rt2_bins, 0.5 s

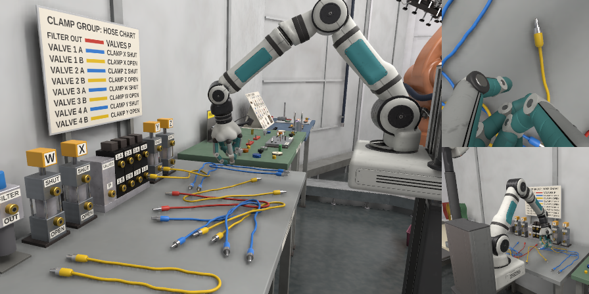R 576 46 88, -8 -26 -96, 10 96 -27, 26, tips 0 -20 147, -20 7 93, 12 16 146, -13 18 147, 12 4 124. Base. Camera 123 1132 393, 40 -89 -22, -91 -42 1

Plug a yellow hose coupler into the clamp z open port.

0 114 124 127 132 158 192 213 128 128 128 128 128 128 128 128 128 128 128 128 128 128 128 128 128 128
